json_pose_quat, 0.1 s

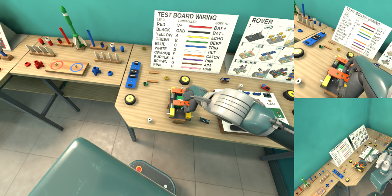R 414 17 887, -10 24 -97, 93 36 -1, 9, tips 18 30 107, 19 62 108, 7 45 63, -10 43 56, -22 42 51. Base. Head 28 58. Camera 114 30 1353, 46 25 -85, 48 -88 0
{"arm": {"position": [0.414, 0.017, 0.887], "rotation": [0.112, -0.563, -0.816, -0.070], "gripper": 0.009, "thumb": [0.018, 0.030, 0.107], "index": [0.019, 0.062, 0.108], "middle": [0.007, 0.045, 0.063], "ring": [-0.010, 0.043, 0.056], "little": [-0.022, 0.042, 0.051]}, "base": [0.000, 0.000, 0.000], "head": [0.496, 1.017]}

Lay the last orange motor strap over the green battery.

{"arm": {"position": [0.412, 0.021, 0.876], "rotation": [0.113, -0.560, -0.817, -0.071], "gripper": 0.000, "thumb": [0.018, 0.034, 0.104], "index": [0.019, 0.055, 0.105], "ring": [-0.010, 0.044, 0.055]}}
